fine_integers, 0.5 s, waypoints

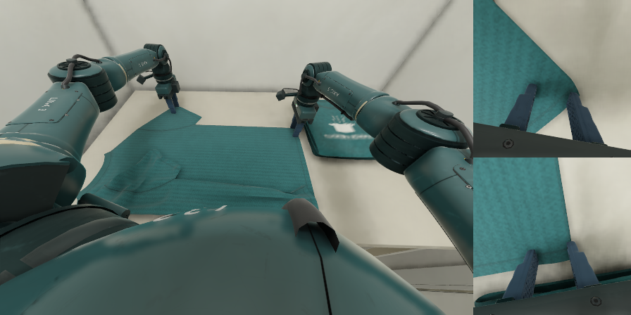R 614 -28 15, 0 1 -100, 95 32 0, 38. L 580 495 16, 0 0 -100, 95 31 0, 40. Base. Head 20 52. Camera 100 26 433, 58 21 -79, 34 -94 0
61426,-2830,1507,-18335,-25426,-28,3825,57989,49537,1584,18487,25397,67,4019,0,0,0,3494,9071

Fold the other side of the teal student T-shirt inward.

61414,-2859,1031,-18337,-25423,-22,3823,57986,49535,1070,18488,25395,68,4018,-25,-11,1,3467,9062
